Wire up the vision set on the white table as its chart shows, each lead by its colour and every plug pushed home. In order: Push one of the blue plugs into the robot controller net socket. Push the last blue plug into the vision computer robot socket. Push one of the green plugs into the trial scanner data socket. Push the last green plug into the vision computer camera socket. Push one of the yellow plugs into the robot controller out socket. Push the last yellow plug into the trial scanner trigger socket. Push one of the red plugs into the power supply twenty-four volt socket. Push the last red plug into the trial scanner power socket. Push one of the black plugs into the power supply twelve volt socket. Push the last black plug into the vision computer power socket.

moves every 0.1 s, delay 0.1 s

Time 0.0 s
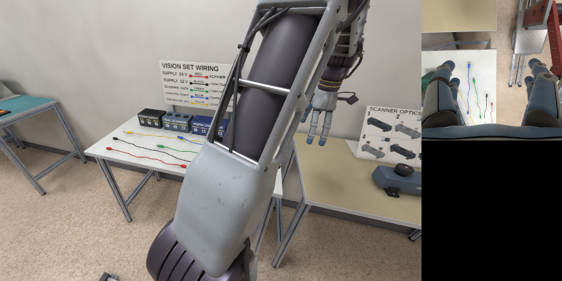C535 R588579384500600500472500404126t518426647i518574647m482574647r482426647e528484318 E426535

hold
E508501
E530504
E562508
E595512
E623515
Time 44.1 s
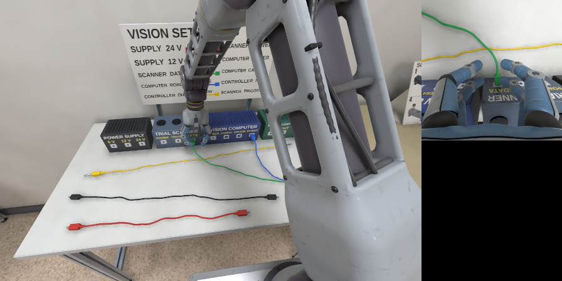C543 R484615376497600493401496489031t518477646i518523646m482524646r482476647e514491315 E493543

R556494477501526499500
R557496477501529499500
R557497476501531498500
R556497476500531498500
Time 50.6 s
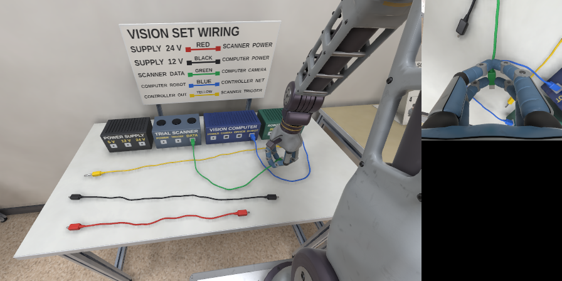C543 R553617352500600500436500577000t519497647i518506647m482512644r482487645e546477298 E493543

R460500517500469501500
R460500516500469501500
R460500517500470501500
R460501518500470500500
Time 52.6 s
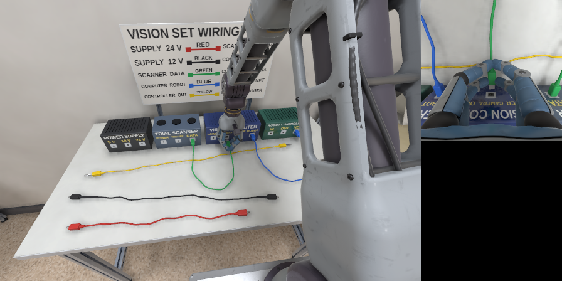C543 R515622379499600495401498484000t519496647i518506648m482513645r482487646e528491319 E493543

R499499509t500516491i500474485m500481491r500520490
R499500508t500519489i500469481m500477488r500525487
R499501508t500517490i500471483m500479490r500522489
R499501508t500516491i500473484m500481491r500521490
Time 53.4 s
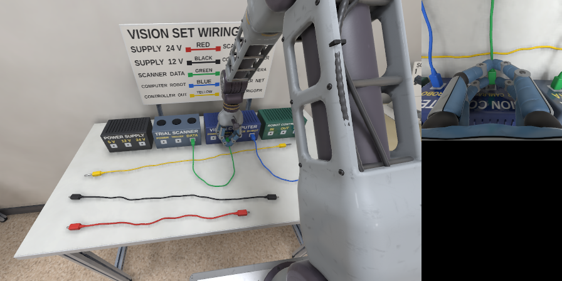C543 R515622384500600493402498482000t519497646i518506648m482514645r482487645e528493323 E493543

Rt500527482i500458469m500464478r500535478
Rt500530479i500455464m500461474r500539474
Rt500531478i500454462m500460472r500540472
hold
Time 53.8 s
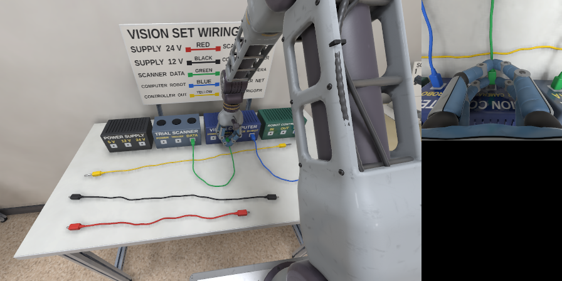C543 R515622384500600493402498482000t519497646i518506648m482513645r482488645e528493323 E493543

R499499505
R499499507m500460473
R499499510
R499499513
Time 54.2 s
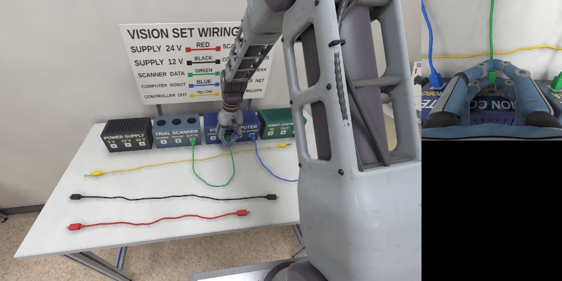C543 R515622384500600493402498482000t519497646i518506648m482513645r482488645e527494323 E493543

R498499515
R498499515
Rm500468478r500530479
R500500504
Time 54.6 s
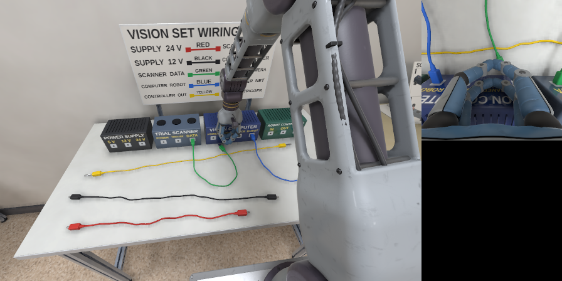C543 R515622387500600495401499484000t519497646i518506648m482506642r482496641e527494324 E493543

R500500501
R500500498t500530479i500455463
R500500497
R500500497t500527480i500458466m500471480r500528481
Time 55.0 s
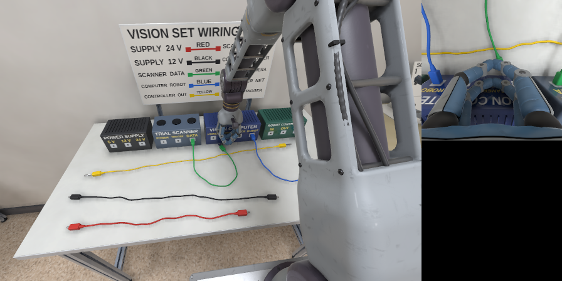C543 R515622386499600495401499483000t519497646i518506648m482506642r482496641e527494323 E493543

Rt500521485i500465474m500479486r500520487
Rt500515490i500473483m500487493r500511494
Rt500508494i500483490m500497498r500502498
Rt500501498i500494497m500507502r500492503
R501500499t500500499i500497498m500509503r500491503
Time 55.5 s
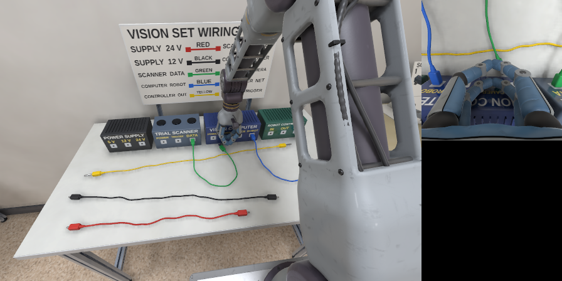C543 R515622385500600494402499482000t519496645i518506647m482506642r482495642e527494323 E493543

R501500498
Rt500494501i500503501m500508503r500492503
Rt500497501m500501502r500498502
Rt500498500
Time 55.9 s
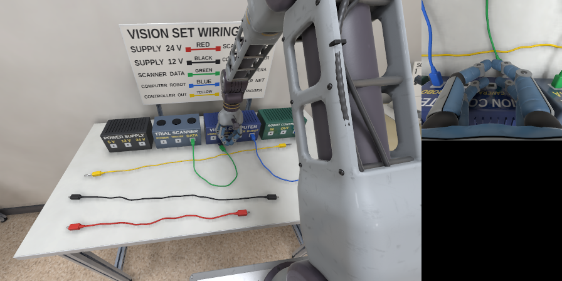C543 R515622385500600494402498482000t519491646i518507647m482516646r482485646e528493323 E493543

Ri500499500m500497500r500502500
Rt500501500m500496500r500503500
Rm500496500r500503500
Ri500498499m500496500r500503500
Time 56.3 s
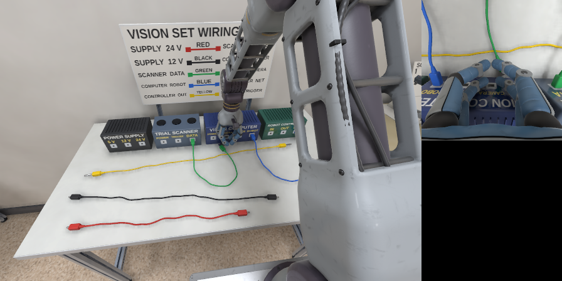C543 R515622385500600494402499482001t519491646i518507647m482514647r482486646e528493322 E493543

Rt500502500m500495500r500504500
R499500502t500503500m500495499r500504500
R499500505m500495500r500504500
R499500506t500503500i500498500m500496500r500504500
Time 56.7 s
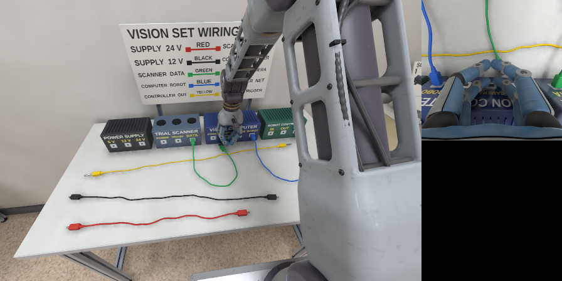C543 R515622385500600494402499482000t519492646i518506647m482509647r482490646e528493323 E493543

R500500506m500497500r500504500
R499500507t500507497i500487494m500489495r500511495
R499500508500499500500t500511495i500483491m500485492r500515492
Rt500504499i500493497m500495498r500505498
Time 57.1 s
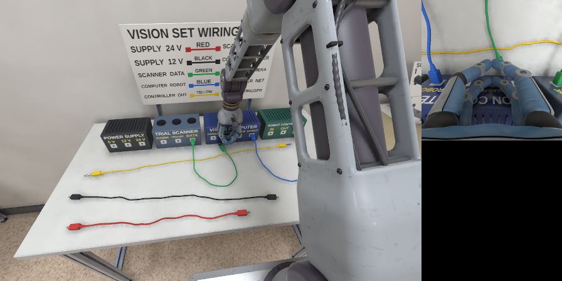C543 R515622387499600494401499484000t519494647i518506647m482506647r482493647e527494324 E493543

R499500506t500503498
R499500503m500496498
R500499500i500494498r500504498
R500499498
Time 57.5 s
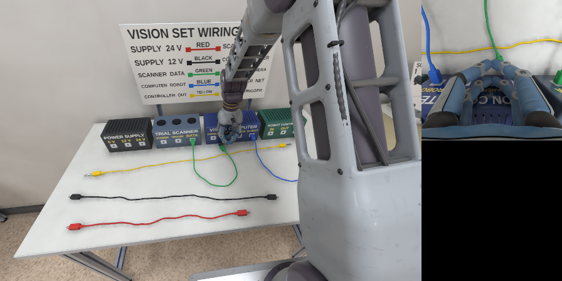C543 R515622387499600496401499484000t519493646i518506647m482506647r482493647e528494323 E493543

R500500496t500503499
Ri500495497
Rm500496498
Rr500504498
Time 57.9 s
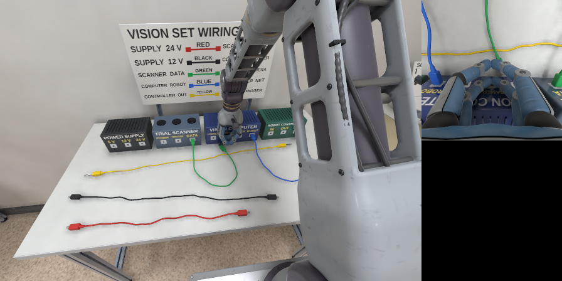C543 R515622385499600495402499482000t519493646i518505647m482506646r482493646e528493323 E493543

hold
Rt500503498
R500500499
R500500498
Rt500502499i500496498
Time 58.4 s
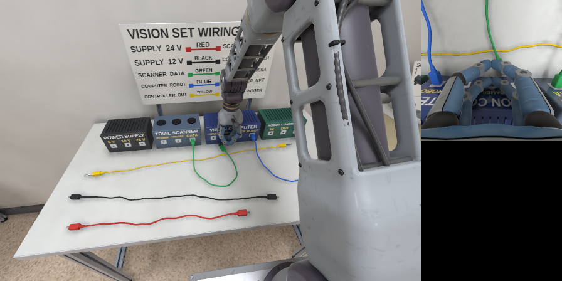C543 R515622385500600494402499482000t519493646i518505646m482506646r482493646e528493323 E493543

hold
hold
R500500502r500503498
R500500504
R500500506m500497498
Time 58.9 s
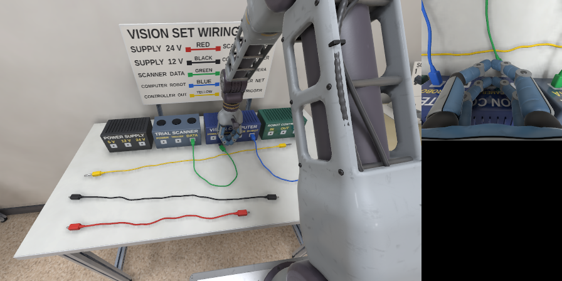C543 R515622386500600494402499482000t519493646i518506646m482506646r482493646e528493323 E493543

R500500506
R499500507
R499500508
Rr500503499
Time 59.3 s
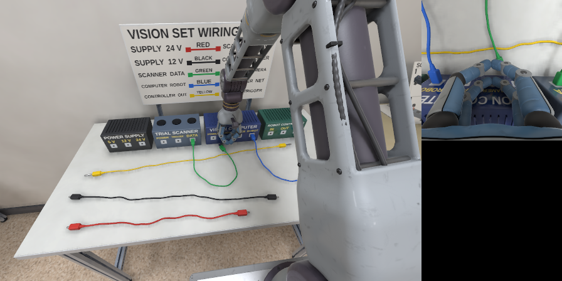C543 R515622387500600495401499483000t519493646i518506646m482506646r482493645e527494324 E493543

hold
R500499504
R500499500
R500499498
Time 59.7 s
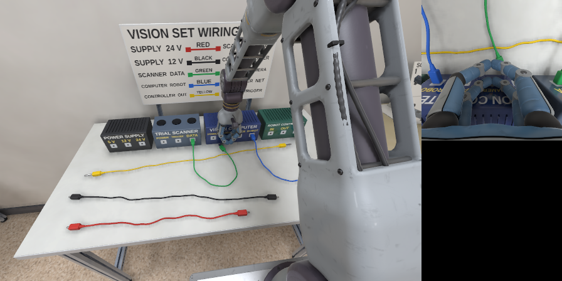C543 R515622387499600496401499484000t519493646i518506646m482506646r482493646e527494323 E493543

R500500497
R500500497
hold
hold
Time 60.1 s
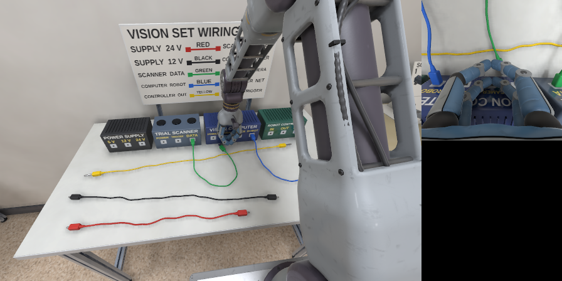C543 R515622385500600495402499482000t519493646i518506646m482506646r482493646e528493323 E493543

Rt500502499
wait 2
R501500499
R501500498
R500500499
hold
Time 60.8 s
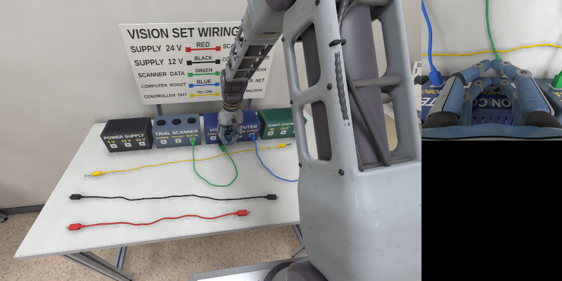C543 R515622385500600494402499482000t519493646i518505646m482506646r482493646e528493323 E493543

hold
R496496494502491500500t500501499i500497499
R493493488503483500500t500497500i500503500m500502500r500498500
R491491485504480500500t500488501i500513501m500512501r500489501
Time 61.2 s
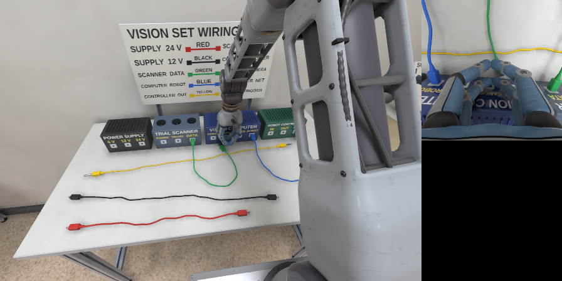C543 R514621383500600496404499474000t519492646i518505646m482506646r482493646e527492321 E493543

R492493487504482501500t500483501i500519501m500518501r500483501
R495495491502489501500i500517501
Ri500510500
Rt500499500m500503500
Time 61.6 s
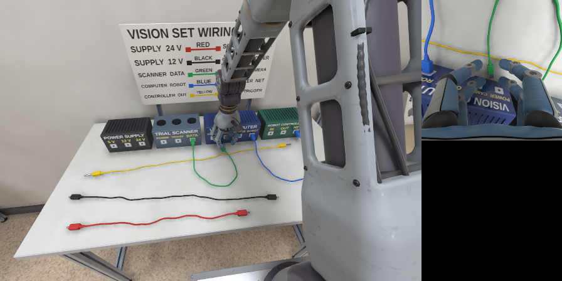C543 R511619379500600500411500454031t519476647i518523647m482522647r482478647e526488315 E493543

Ri500500499r500499500
R501501500i500498500m500499500r500502500
R504508497500498500500t500502500i500499500r500501500
R507517494500496500500t500509497i500488496m500488496r500512496
R508524494500495500500t500501500i500499500m500499500r500501500
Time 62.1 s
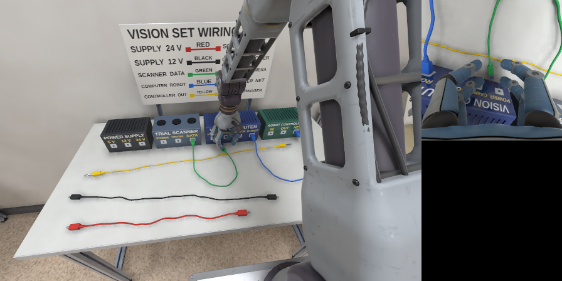C543 R512620378500600500412500453031t519476647i518523647m482523647r482477647e526488316 E493543

R507526495500495500500t500502500i500497500m500498500r500502500
R504523497t500510497i500486495m500486495r500514495
R501517499t500500501i500500501m500501501r500499501
R498509503t500498501
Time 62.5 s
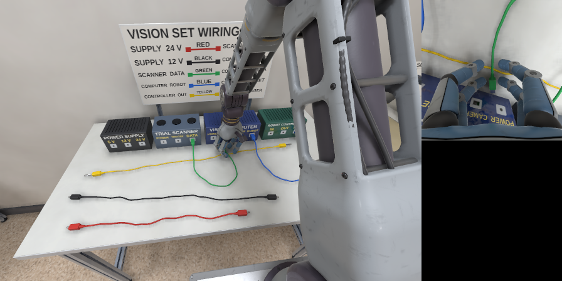C543 R515630376500600500415499448019t519482646i518517645m482517645r482483645e526492321 E493543

R495503507m500508503
R494500509i500504501
R495500509t500502500i500498500m500499500r500502500
R497501506t500505500i500495500m500496500r500505500
